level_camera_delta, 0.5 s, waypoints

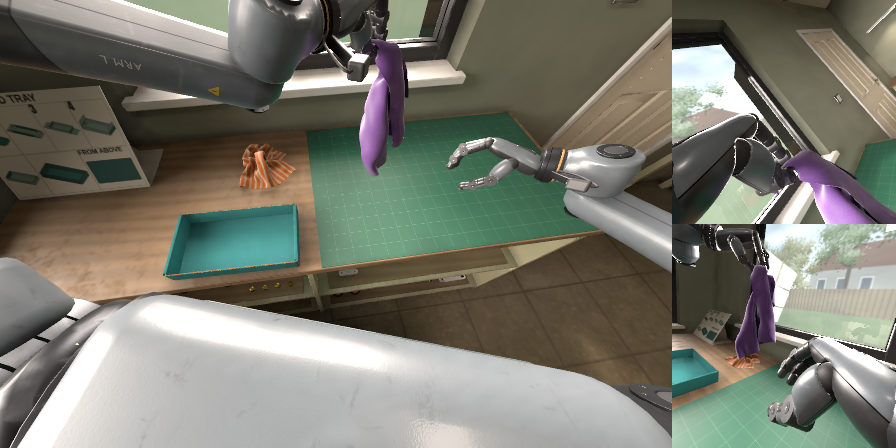R 282 386 354, -64 76 2, -44 -40 81, 36, tips 17 20 123, 26 73 124, 6 73 124, -15 73 121. L 66 167 444, 38 74 55, -42 67 -61, 0, tips 16 -33 124, 24 -49 125, 6 -49 125, -13 -48 121. Base. Head 10 60. Camera 1419, 0 87 50, 100 0 0

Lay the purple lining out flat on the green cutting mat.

R466504557451475532501t500499500i500500500m500499500r500500500 L500500500500500500500t504467486i499518492m500510494r500500500 B500500500 E499500
